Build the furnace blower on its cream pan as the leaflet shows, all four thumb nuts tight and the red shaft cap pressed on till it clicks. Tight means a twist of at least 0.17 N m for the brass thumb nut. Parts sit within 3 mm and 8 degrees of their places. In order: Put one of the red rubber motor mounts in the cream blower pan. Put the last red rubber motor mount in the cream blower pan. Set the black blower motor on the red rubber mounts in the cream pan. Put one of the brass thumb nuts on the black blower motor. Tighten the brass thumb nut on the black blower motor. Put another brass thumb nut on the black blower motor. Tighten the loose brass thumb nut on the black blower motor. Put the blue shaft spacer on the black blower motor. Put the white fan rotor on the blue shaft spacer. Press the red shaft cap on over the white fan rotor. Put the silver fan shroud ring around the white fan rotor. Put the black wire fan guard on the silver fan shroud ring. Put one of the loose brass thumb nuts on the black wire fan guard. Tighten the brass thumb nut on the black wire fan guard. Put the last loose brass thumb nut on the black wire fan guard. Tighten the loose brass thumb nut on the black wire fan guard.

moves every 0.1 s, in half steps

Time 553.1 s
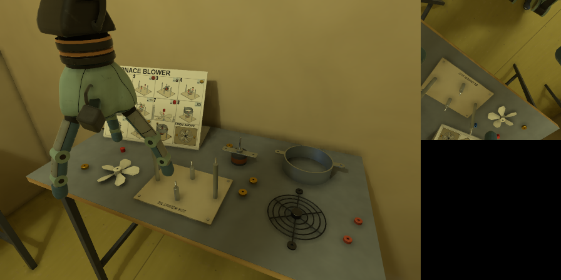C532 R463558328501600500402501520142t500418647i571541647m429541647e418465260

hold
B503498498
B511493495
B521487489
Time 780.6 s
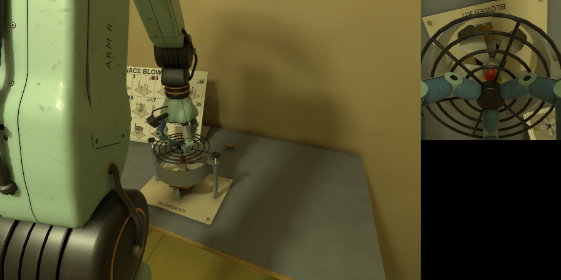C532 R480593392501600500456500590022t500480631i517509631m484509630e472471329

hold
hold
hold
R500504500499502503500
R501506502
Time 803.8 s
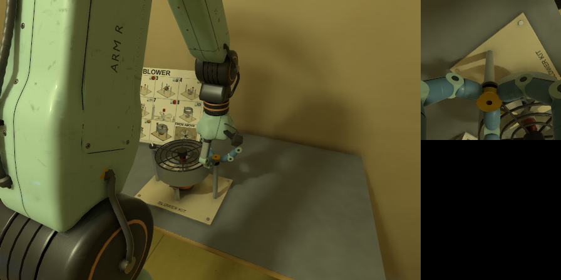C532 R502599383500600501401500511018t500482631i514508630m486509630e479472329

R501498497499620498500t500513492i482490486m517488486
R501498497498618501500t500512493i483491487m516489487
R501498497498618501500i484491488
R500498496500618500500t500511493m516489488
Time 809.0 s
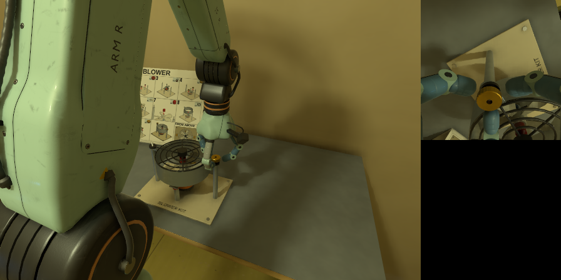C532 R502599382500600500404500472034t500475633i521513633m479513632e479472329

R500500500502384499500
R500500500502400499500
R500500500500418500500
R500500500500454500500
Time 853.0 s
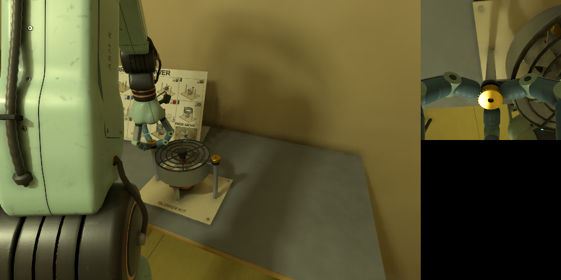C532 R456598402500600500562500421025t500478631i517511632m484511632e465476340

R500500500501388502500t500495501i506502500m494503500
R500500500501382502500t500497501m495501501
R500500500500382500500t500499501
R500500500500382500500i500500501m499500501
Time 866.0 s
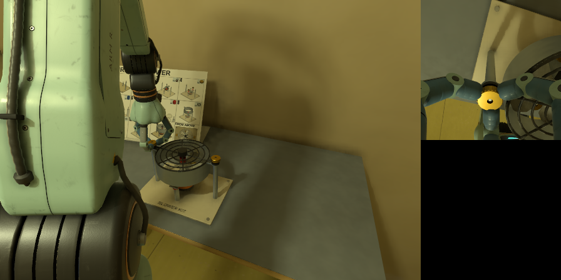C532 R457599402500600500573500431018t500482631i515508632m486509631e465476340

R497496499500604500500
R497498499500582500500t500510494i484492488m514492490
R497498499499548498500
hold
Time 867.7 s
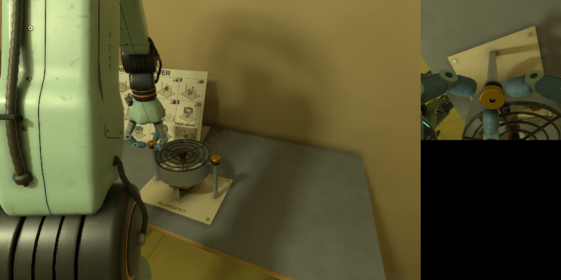C532 R456598402499600500591501541034t500475633i522513632m479512632e465476340

R500500500500380500500
R500500500500382500500
R500500500501384502500
R500500500501384502500
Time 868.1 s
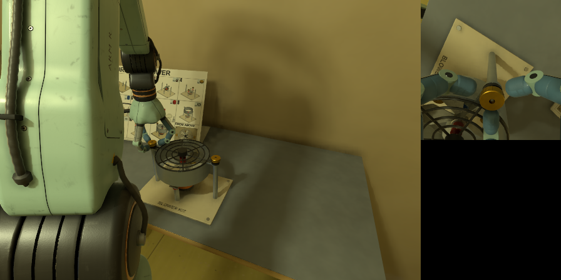C532 R456598402499600500525500597033t500475633i521513632m479512632e465476340

R500500500500384500500
R500500500500382500500
R500500500501380502500
R500500500501380502500
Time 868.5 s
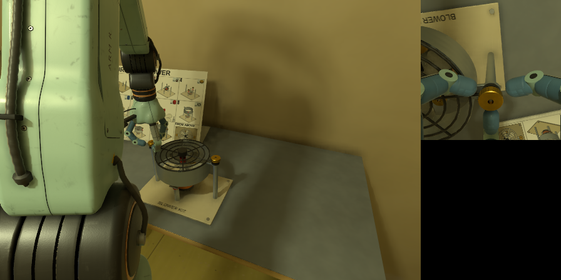C532 R456598402500600500440500580033t500475633i521513632m479512632e465476340

R500500500500382500500
R500500500500382500500
R500500500500382500500
R500500500501382502500
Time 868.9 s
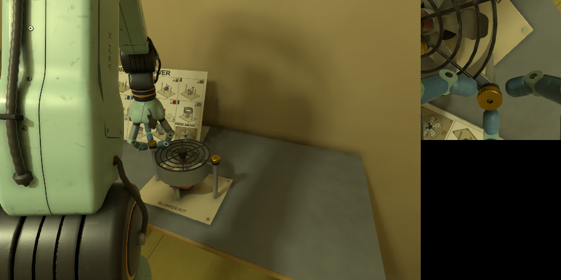C532 R456598402500600500400500503033t500475633i521513632m479512632e465476340

R500500500501382502500
R500500500500382500500
R500500500500384500500
R500500500501384502500
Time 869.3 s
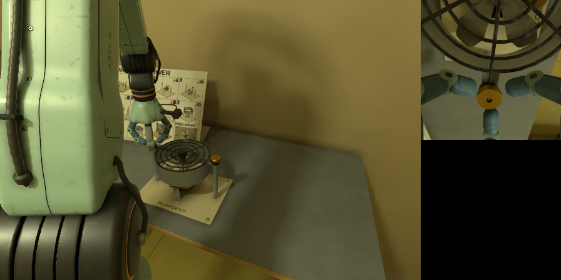C532 R456598402501600500435500424033t500475633i521513632m479512632e465476340

R500500500501384502500
R500500500501398502500
R500500500500418500500
R500500500502454499500
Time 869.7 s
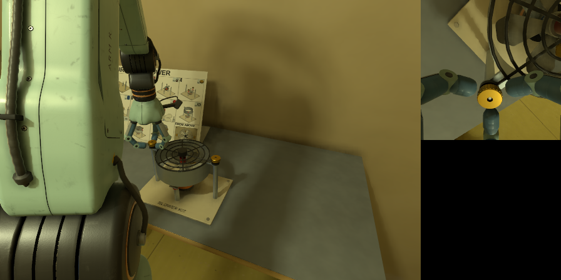C532 R456598402501600500499500400033t500475633i521513632m479512632e465476340

hold
R500500500500498500500
hold
hold
Rt500506500i496497500m504497500
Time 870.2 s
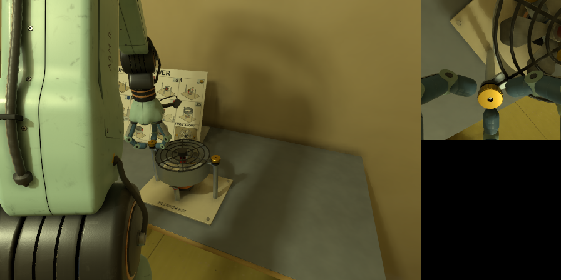C532 R456598402501600500501500400033t500475633i521513632m479512632e465476340

Rt500502499i498498499m502499499
Rt500508496i490494494m510494494
R500500500500506500500t500503500i496498500m504498500
R500500500500526500500t500499501i498499502m502499502
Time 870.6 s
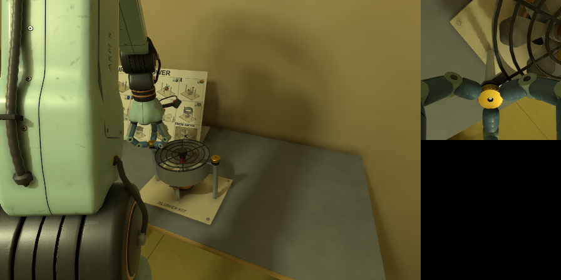C532 R456598402501600500500500400021t500481631i516509630m485509630e465476340

R500500500500548500500t500501499i497498499m502499500
R500500500500566500500t500509493i487492490m512493490
R500500500500580500500t500516488i479488481m520488481
R500500500499584498500t500516489i479489481m520488481
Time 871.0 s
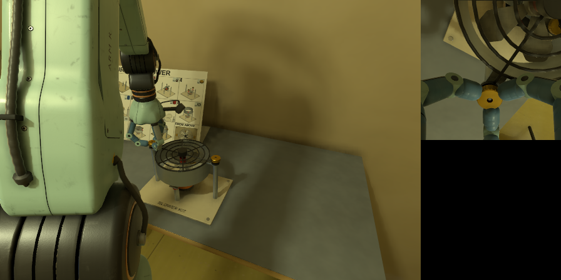C532 R456599402500600500454500411018t500482630i515508630m486509630e465476340

R500498500499586498500t500515491i480490483m519488483
R500496500500586500500
R500496500500586500500
R500496500500584500500
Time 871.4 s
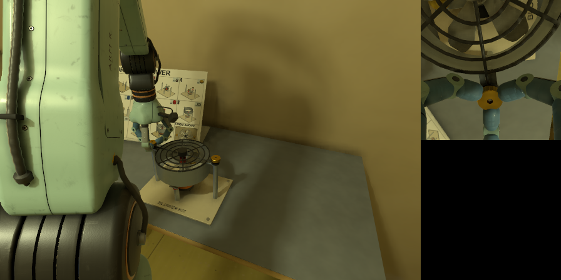C532 R456599402501600500410501457018t500482630i514508630m486509630e465476340

R500496500500586500500
R499496498500588500500
R501496497500586500500
R501496497498586501500
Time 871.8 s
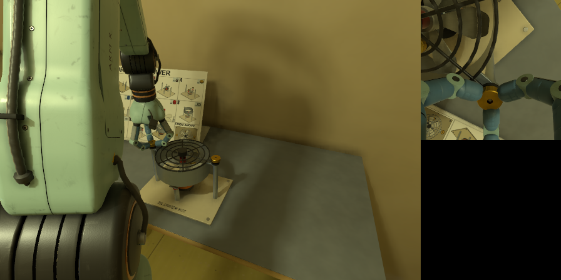C532 R456599402500600500402500521018t500482630i514508630m486509630e465476340

R501496497498586501500
R501496497499586498500
R499496498499586498500
R499496498500586500500
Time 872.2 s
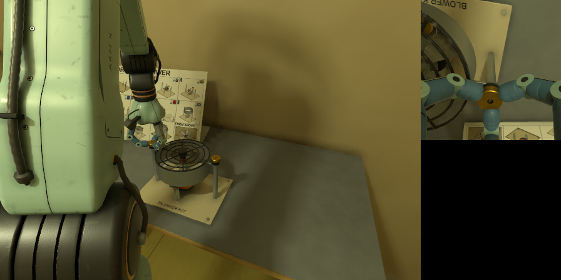C532 R456599402500600499435501576018t500483630i514509630m486509630e465477341

R501496497500586500500
R501496497500586500500
R499496498500586500500t500513492
R499496498500584500500
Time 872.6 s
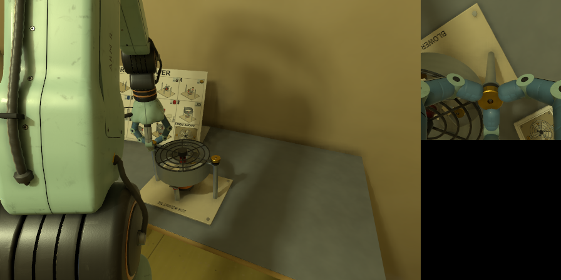C532 R456599402500600499494501600018t500483630i514509630m486509630e465477341

R498496496500584500500
R498496496500586500500
R498496496499586498500
R498496496499586498500
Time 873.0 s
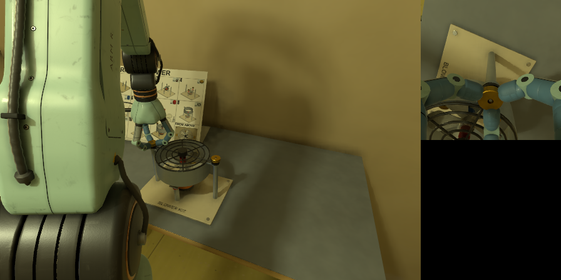C532 R456599402499600499556501583018t500483630i514509630m486509630e465476340

R499496498500586500500
R499496498502586499500
R498496496501586497500t500512492i481489484m518487483
R498496496499586498500
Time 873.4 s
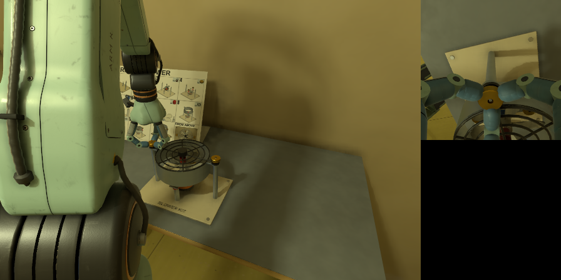C532 R457599402499600500594500533018t500483630i514508630m486509630e465476340

R499496498500586500500
R499496498500588500500
R497496499499588498500
R497496499499584498500
